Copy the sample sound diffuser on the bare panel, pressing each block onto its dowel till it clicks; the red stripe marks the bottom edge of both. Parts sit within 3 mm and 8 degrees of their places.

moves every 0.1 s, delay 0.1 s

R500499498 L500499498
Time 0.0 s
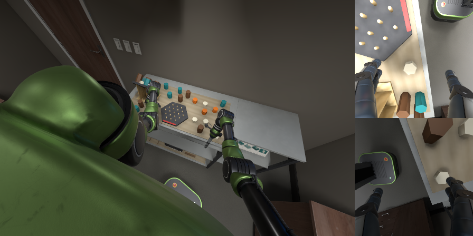C557 R564711339500600500562500578126t500425646i512574647m488574647e562632270 L449711404500600500438500422126t500575645i512426647m488426647e463638333

R501498500501502500500 L499497498501501500500
R502496503501504500500 L496494499502501500500
R503493508501508501500 L493491499504502501500
R504490512502511501500 L490488499505504501500
R505487516502514501500 L488485497507505501500
R506485518502516500500 L486481496507506501500
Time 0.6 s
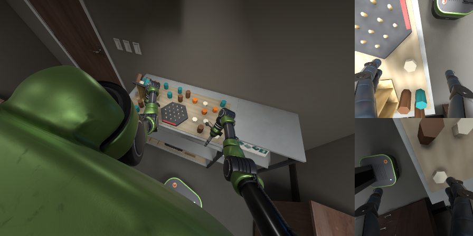C557 R565710341500600501566500575126t500425646i512574647m488574647e563630271 L447709404500600502437502423126t500575645i512426647m488426647e463639330

R507483519502518500500 L484478494508506502500
R508482519502519500500 L484476492508506503500
R510481519502519501500 L483475490508505503500
R511481518502519500500 L484473488508505503500
R511480518501519500500 L485474487507505503500
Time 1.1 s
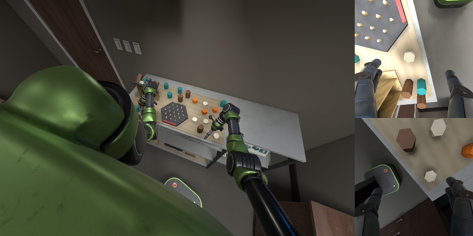C557 R567704349500600503582498557126t500425646i512574647m488574647e566626275 L441702403498599513430508429126t500575645i512426647m488426647e461645321

R511480518501520500500 L488477487506504503500
R511479517501520500500 L490482489505503503500
R511479516500520500500 L493486491
R512479515500519499500 L495491494502502502500
R512479514500519499500 L498495496501501501500
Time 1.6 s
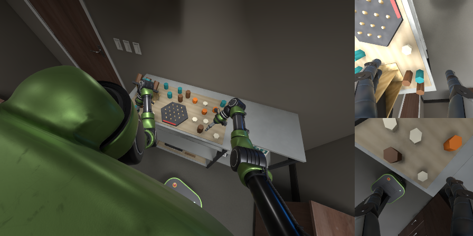C557 R572696357501600504594498533126t500425646i512574647m488574647e569622278 L436693399495597522426511434126t500575645i512426647m488426647e461649313

R512478514500519499500
R512478513500520500500 L500498498
R512478513499520500500
R512478512499520500500
R512477512499519499500
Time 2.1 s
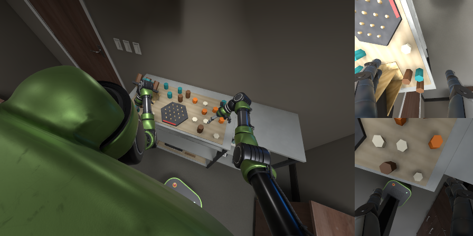C557 R577687364503600503600497503126t500425646i512574647m488574647e571619280 L435691398494597523425511435126t500575645i512426647m488426647e461650312

R511477511499519499500
R511476511500519499500
R511477510500519500500
R511477510500519500500
R511476510499519500500
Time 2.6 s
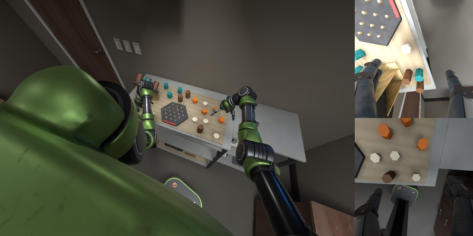C557 R582678370504600500597496477126t500425646i512574647m488574647e573615282 L435691398494597523425511434126t500575645i512426647m488426647e461650312

R510476510499520500500
R510475509500520500500
R510476509500519500500
R510475508501519501500
R509475508501519501500
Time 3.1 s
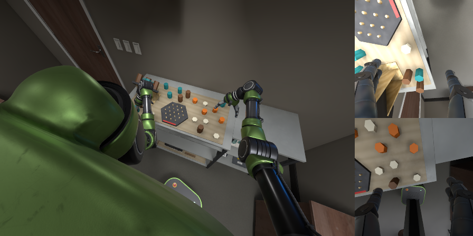C557 R586669374504600498587496451126t500425646i512574647m488574647e575613283 L435691398494597523425511434126t500575645i512426647m488426647e461650312

R508475508501519501500
R508475509501519501500
R508475509501519501500
R507476508502517501500
R506478507502516501500
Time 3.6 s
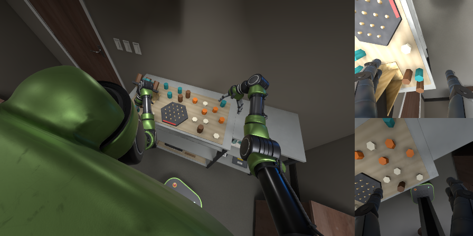C557 R589659379501600498571498430126t500425646i512574647m488574647e576610284 L435691398494597523425511434126t500575645i512426647m488426647e461650312

R505482505502513501500
R503485503501510501500
R502490501
R501494500501503500500
hold
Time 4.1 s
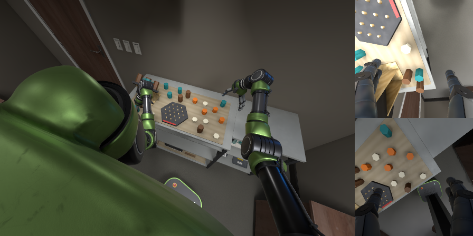C557 R591652382500600500558500419126t500425646i512574647m488574647e576609285 L435691398494597523425511434126t500575645i512426647m488426647e461650312

R500499498
R500499498500500500500
hold
hold
hold
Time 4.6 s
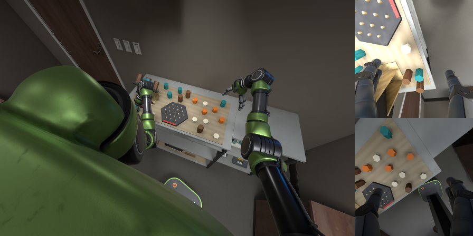C557 R591652382500600500557500418126t500425646i512574647m488574647e576609285 L435691398494597523425511434126t500575645i512426647m488426647e461650312

hold
hold
R500499496 L500498498
R500498495 L500498497
hold
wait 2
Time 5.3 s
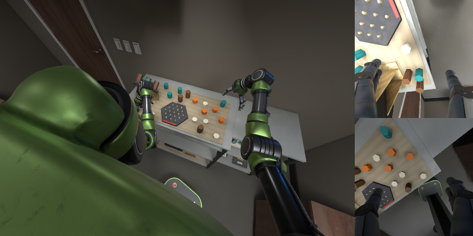C557 R591652381500600500557500418126t500425646i512574647m488574647e576610285 L435691398494597523425511435126t500575645i512426647m488426647e461650312

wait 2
B501503501
B502507502
B504513504
B506519506
B507526508
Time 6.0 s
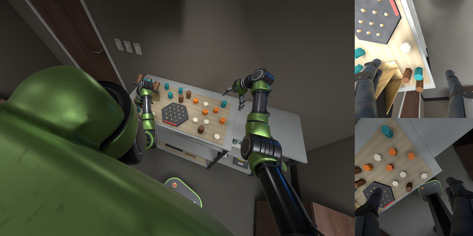C557 R591652382500600500557500418126t500425646i512574647m488574647e575610286 L434691399494597523425511435126t500575645i512426647m488426647e460650313

B508531510
B510536511
B512541512
B513545514
L500499499 B513549515
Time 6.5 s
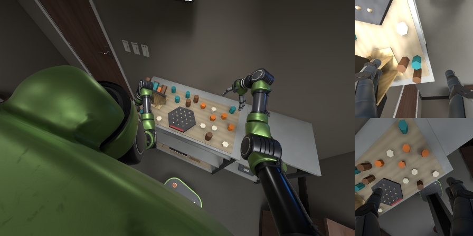C557 R591652382500600500557500418126t500425646i512574647m488574647e574610288 L435691398494597523425511435126t500575645i512426647m488426647e459650314

B514552516
B515555517
B516558518
B516561519
B517562519
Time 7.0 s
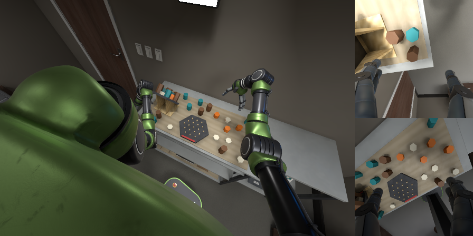C557 R591652381500600500557500418126t500425646i512574647m488574647e575610285 L434691398494597523425511434126t500575645i512426647m488426647e460650312

B517562519
B517562520
B517562520
B517561519
B516560518
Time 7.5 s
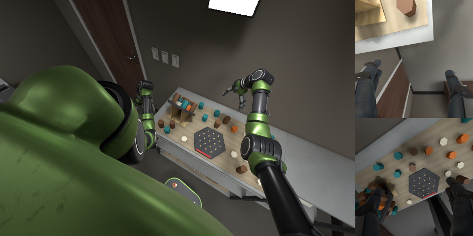C557 R591652381500600500557500418126t500425646i512574647m488574647e576610284 L435691398494597523425511434126t500575645i512426647m488426647e461650311

B516558518
B515555517
B514552516
B513549515
B513544514
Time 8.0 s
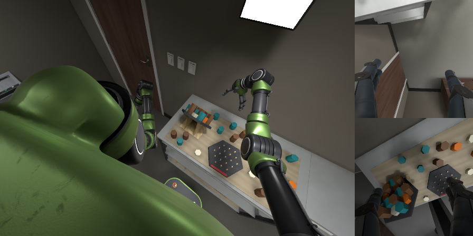C557 R591652381500600500557500418126t500425646i512574647m488574647e576610284 L435691398495597523425511434126t500575645i512426647m488426647e461650311

B511539512
B510535511
B508530509
B507524508
B505519506
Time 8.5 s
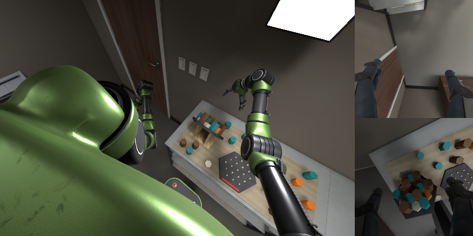C557 R592652381500600500557500418126t500425646i512574647m488574647e577610284 L435691397494597523425511435126t500575645i512426647m488426647e461650311

B504513504
B502507502
hold
hold
hold
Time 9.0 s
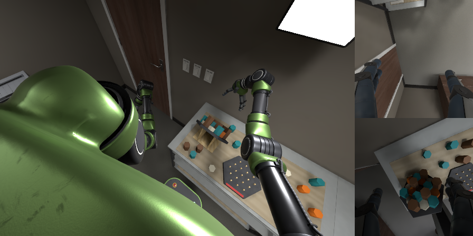C557 R592652381500600500557500418126t500425646i512574647m488574647e577610283 L435691397495597523425511434126t500575645i512426647m488426647e462650310

hold
hold
hold
hold
hold
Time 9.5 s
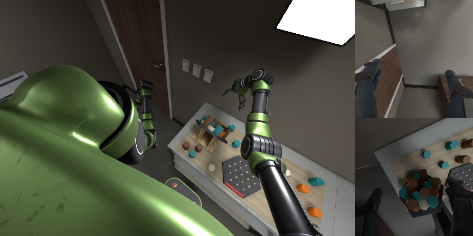C557 R591652381500600500557500418126t500425646i512574647m488574647e576610285 L435691398494597523425511434126t500575645i512426647m488426647e461650312

hold
hold
R500503498e500500502 L500503498e500503502
R499510498e500507502 L500510499e500510502
R499518499e500516502 L500519499e500518502
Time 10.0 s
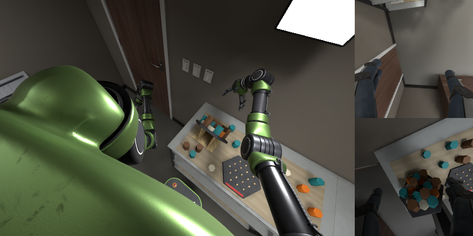C557 R591652381500600500557500418126t500425646i512574647m488574647e576610285 L435691398494597523425511435126t500575645i512426647m488426647e461650312

R500526498e500522501 L500526499e500524502
R500532498e501525501 L500531499e500527501
R501531498e501526501 L500530499e500527501
R500530498e500526501 L500530498e500528501
R500527498e501526501 L500527498e500528502
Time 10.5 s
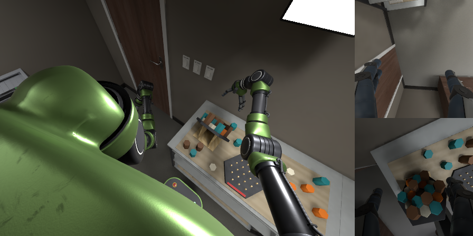C557 R591653381500600500557500418126t500425646i512574647m488574647e576611284 L435692398494597523425511434126t500575645i512426647m488426647e461651311

R500528498e500526501 L500528498e500528502
R500527498e501526502 L500527499e500528502
R500528498e501526502 L500527499e500528502
R500527498e501526502 L500527499e500528502
R500525498e501525502 L500524498e500528502
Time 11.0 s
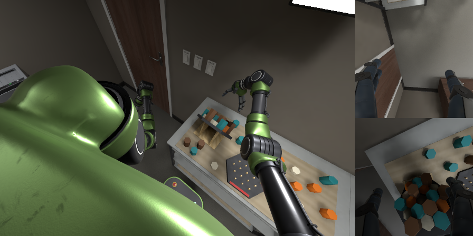C557 R591653381500600500557500418126t500425646i512574647m488574647e576610285 L435693398494597523425511434126t500575645i512426647m488426647e461650312

R500519498e501523502 L500519498e500526503
R500511498 L500511498
hold
hold
hold
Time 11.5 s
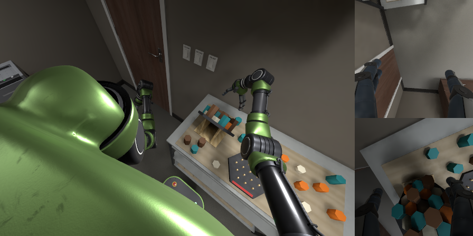C557 R591652381500600500557500418126t500425646i512574647m488574647e576610285 L435691398494597523425511434126t500575645i512426647m488426647e461650312

R505500494502499500500t500503500i500497500m500497500
R510499491503499500500t500512500i500489500m500489500
R517499486505498500500i500488500m500488500
R522499482507497501500t500511499i500489499m500489499
R526498477509496501500t500511499i500490499m500490499
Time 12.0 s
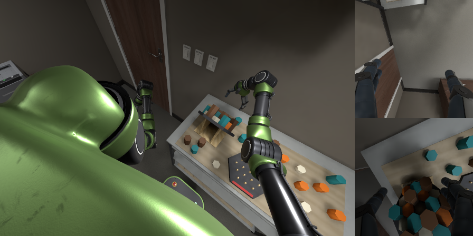C557 R594652380500600503558502419112t500435646i512564647m488564647e577613283 L435691398494597523425511434126t500575645i512426647m488426647e461650312

R527498473509496500500t500511500i500489500m500489500
R526498469510496499500t500512500i500488500m500488500
R524498466510495499500t500513500i500487500m500487500
R521498464510495498500t500512500i500488500m500488500
R519497462510495498500t500502500i500499500m500499500
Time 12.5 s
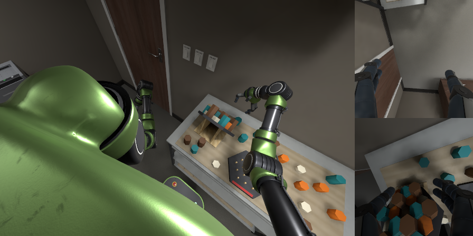C557 R605651369500598517563514424074t500454645i512545646m488545646e581624272 L435691398494597523425511434126t500575645i512426647m488426647e461650312

R516497461509495497500t500508500i500493500m500493500
R512498459509495497500t500503500i500497500m500497500
R508498457509495497500t500505500i500495500m500495500
R504498455509494496500t500506500i500496500m500496500
R500499454509494496500t500516497i500488498m500488498
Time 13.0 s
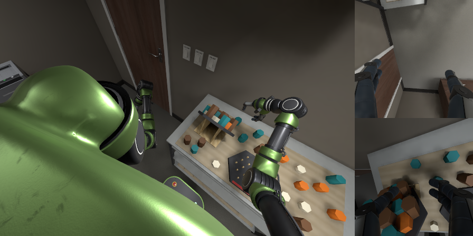C557 R610650353502595531569521431060t500461646i512538647m488538647e581636258 L435691398494597523425511434126t500575645i512426647m488426647e461650312

R496499453508494495500t500504500i500496500m500496500
R491500451507494496500t500496500i500501500m500501500
R486501449506494495500
R479504447505495495500
R473506446504495496500
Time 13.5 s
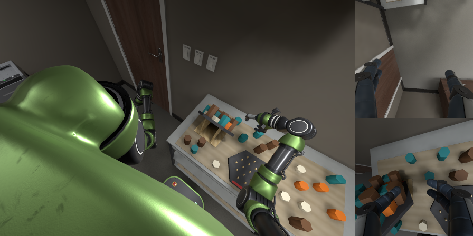C557 R607650335506591541576523439053t500464645i512535646m488535646e576647242 L435691398494597523425511434126t500575645i512426647m488426647e461650312

R465510446502495497500
R460515447500495497500
R454521450497496498500
R452526453494497500500
R451532458491499501500
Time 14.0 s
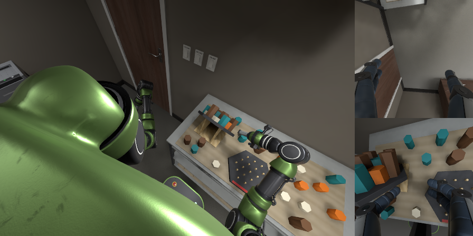C557 R594654316507590544580520444055t500463645i512535646m488535646e563655223 L435691398494597523425511434126t500575645i512426647m488426647e461650313

R452537463488500502500
R454541467485501502500
R457544470484501502500
R461545473483502501500
R465545476484502500500
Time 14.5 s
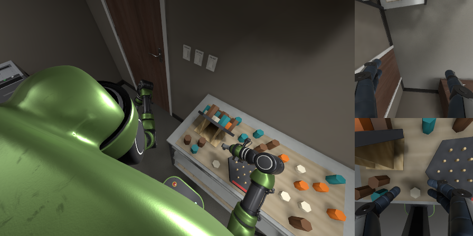C557 R574671300506596526580511441055t500463645i512535646m488535646e552657207 L435691399494597523425511434126t500575645i512426647m488426647e461650313

R472542479486502499500
R479537483489502499500
R487531489
R493525493
R497519496
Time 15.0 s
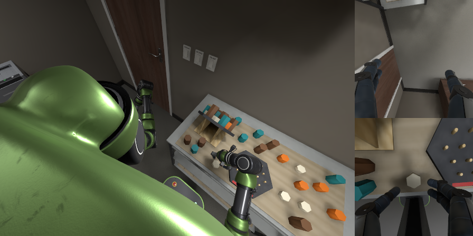C557 R564686294507599510579501438055t500463645i512535646m488535646e549657199 L435691399494597523425511434126t500575645i512426647m488426647e461650313

R499513498
hold
R500503499500500500500
hold
hold
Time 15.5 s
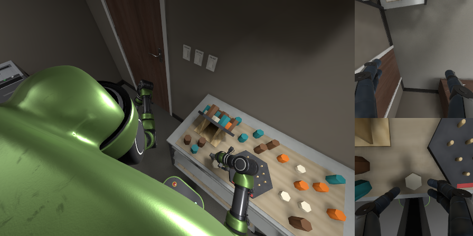C557 R564692293507599509578500438055t500463645i512535646m488535646e549657197 L435691399494597523425511434126t500575645i512426647m488426647e461650313

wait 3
R500500499
hold
hold
R501509500
R501519500
R501528500
R501530499
R500525498
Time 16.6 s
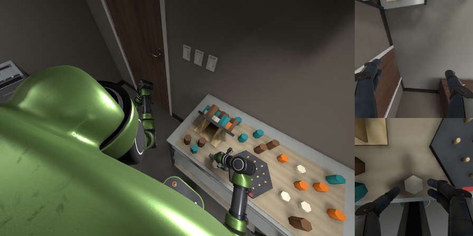C557 R564698294507599509578500438055t500463645i512535646m488535646e549657196 L435691399494597523425511434126t500575645i512426647m488426647e461650313

R500518498
hold
hold
hold
hold
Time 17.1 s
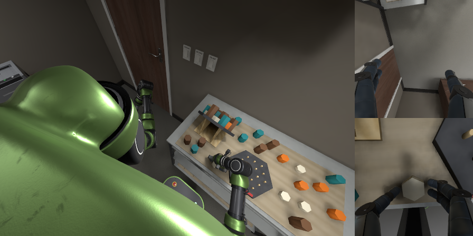C557 R564704294507599509578500438055t500463645i512535646m488535646e548656195 L435691399494597523425511434126t500575645i512426647m488426647e461650313

R500500499t500504500i500496500m500496500
R500501499t500505500
Ri500495500m500495500
R500501499t500504500i500496500m500496500
Rt500504500i500495500m500495500
R501498499t500504500i500496500m500496500
R504490498t500504500i500496500m500496500
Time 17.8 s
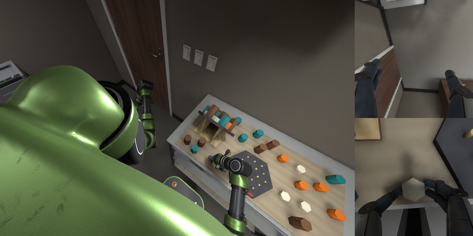C557 R564704294507599509578500438043t500469645i512530646m488530646e548656195 L435691399494597523425511434126t500575645i512426647m488426647e461650313

R510481496t500505499
R523476493499500500500t500516495i500489497m500489497
R538476488t500525490i500481494m500481494
R552477484499500499500t500527489i500478493m500478493
R560478482499501499500t500527490i500477493m500477493
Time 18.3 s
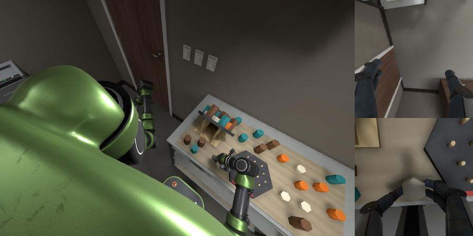C557 R570698292507599509578500438038t500473644i512528646m488528646e548657197 L435691399494597523425511434126t500575645i512426647m488426647e461650313

R558482483499501498500t500526490i500476492m500476492
R551487484
R538496488
R526502491 L500499499
R515507494499500499500
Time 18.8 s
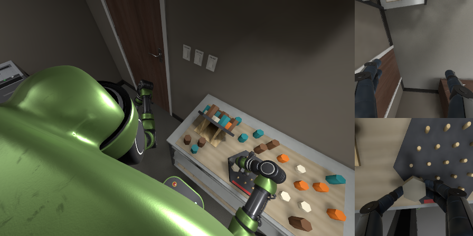C557 R591691286508599508578498437037t500473644i512528646m488528646e549657204 L435691399494597523425511435126t500575645i512426647m488426647e461650313

R508508496
hold
hold
hold
R500500499
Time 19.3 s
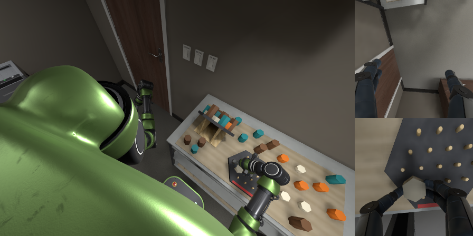C557 R595694285509599507578497437037t500473644i512528646m488528646e550657205 L435691399494597523425511434126t500575645i512426647m488426647e461650313

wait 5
R500501499
R499504499500500499500
R499509499
R499514498
R500517498t500525491
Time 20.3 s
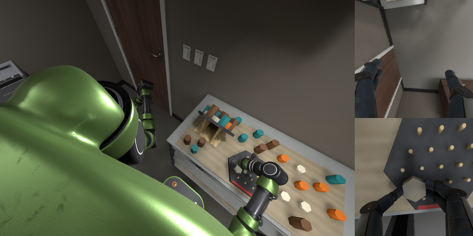C557 R595696285510599507578496437037t500473644i512528646m488528646e550657204 L435691399494597523425511434126t500575645i512426647m488426647e461650313

R500517499
R500512499
hold
hold
hold
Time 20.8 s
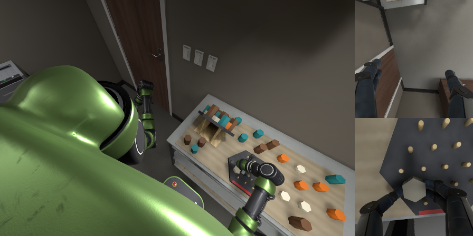C557 R595700285510599507578496437037t500473644i512528646m488528646e549657204 L435691399494597523425511434126t500575645i512426647m488426647e461650313

hold
R500502498t500513496i500488497m500488497
R500498498t500501500i500499500m500499500
R500489498t500499500i500501500m500501500
R502479496500502500500t500498500i500503500m500503500
R512473488500506500500t500498500i500503500m500503500
R523473476499511501500
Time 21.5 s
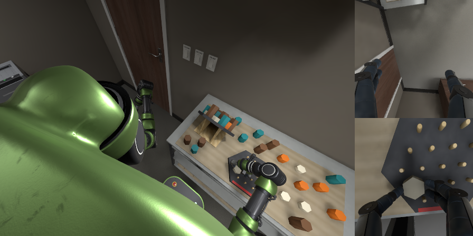C557 R595698285510599507578496437042t500470644i512530646m488530646e549657204 L435691399494597523425511435126t500575645i512426647m488426647e461650313

R536480463499516501500t500498500
R545485455499520502500t500497501i500501500m500501500
R550489450499522502500i500501500m500501500
R552490448499524502500t500498501
R552490447499524501500
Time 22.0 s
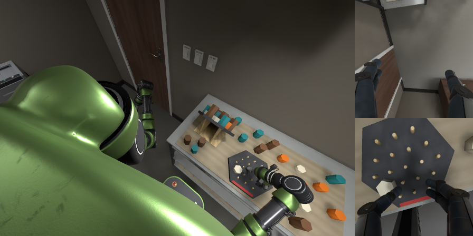C557 R610689270509600504560498420048t500467645i512532646m488532646e548657205 L435691399494597523425511434126t500575645i512426647m488426647e461650313

R552490447499524501500
R552491447499524502500
R552491447499524502500
R553491447499524502500
R553491446499524502500
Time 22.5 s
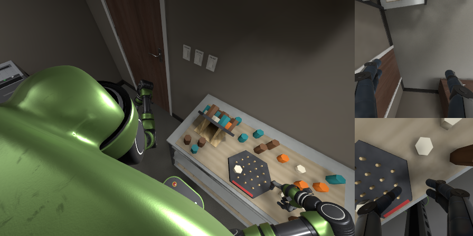C557 R631685249506600501530499405049t500466645i512533646m488532646e554657208 L435691399494597523425511435126t500575645i512426647m488426647e461650313

R553493446499524501500
R553495446500524501500
R553497446500525501500
R553498447500525502500
R553502447500524502500
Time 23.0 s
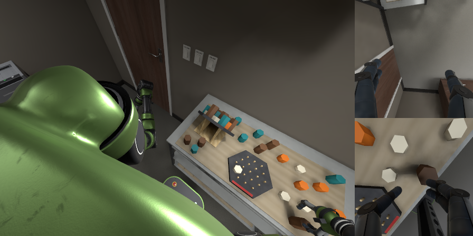C557 R652683228504600499497499400049t500466645i512532646m488532646e567656208 L435691399494597523425511435126t500575645i512426647m488426647e461650313

R552506447500524501500
R551512448500524501500
R549517449500523501500
R544518455501520501500
R537518462501517500500
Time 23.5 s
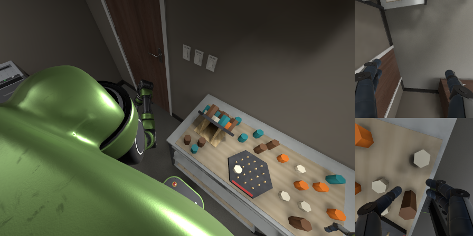C557 R671686209500600499468499405049t500466645i512532646m488532646e582652203 L435691399494597523425511435126t500575645i512426647m488426647e461650313

R526517473500512500500
R517517483500508499500
R508515491
R504511495500502499500
R501507498
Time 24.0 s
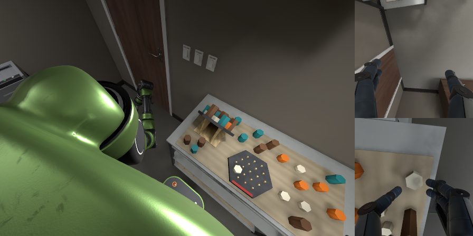C557 R682694198499600500452500412049t500466645i512532646m488532646e590649200 L435691399494597523425511435126t500575645i512426647m488426647e460650313

hold
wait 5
R499499500
hold
hold
R498506500t500496500i500504500m500504500
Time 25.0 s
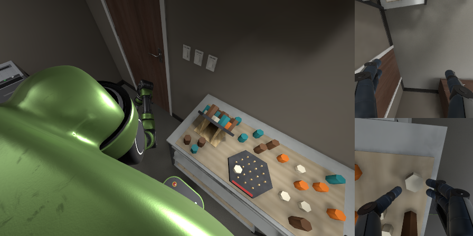C557 R682695198500600500452500413049t500466645i512532646m488532646e590649199 L435691399494597523425511435126t500575645i512426647m488426647e461650313

R497513499
R497519499t500497500i500503500m500503500
R498520499
R499517499
R499512499
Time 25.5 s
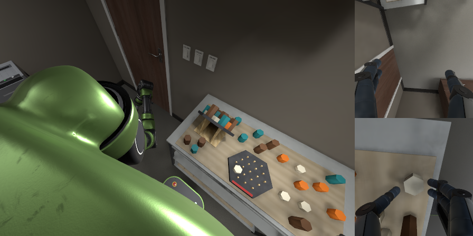C557 R682700198500600500452500412055t500463645i512536646m488536646e589649200 L435691399494597523425511435126t500575645i512426647m488426647e461650313

hold
R499503500
hold
hold
hold
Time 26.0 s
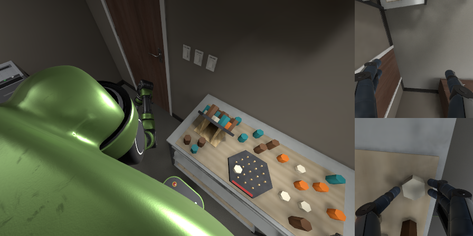C557 R682704198500600500452500413055t500463645i512536646m488536646e589649200 L435691399494597523425511435126t500575645i512426647m488426647e461650313

Rt500504500i500496500m500496500
R500500499t500505500i500495500m500495500
Rt500505500
R500501499t500505500i500495500m500495500
R499500499t500505500i500495500m500495500
R499498499t500505500i500495500m500495500
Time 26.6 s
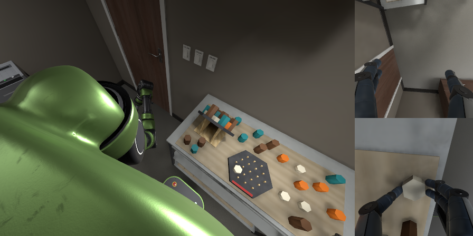C557 R682704198500600500452500412044t500469645i512530646m488530646e589649200 L435691399494597523425511434126t500575645i512426647m488426647e461650313

R497489501t500499500i500499500m500499500
R495480504499499500500t500510497i500493498m500493498
R489470511499498500500t500521493i500485496m500485496
R481464520500497500500t500530488i500478493m500478493
R474459528500496500500t500527489
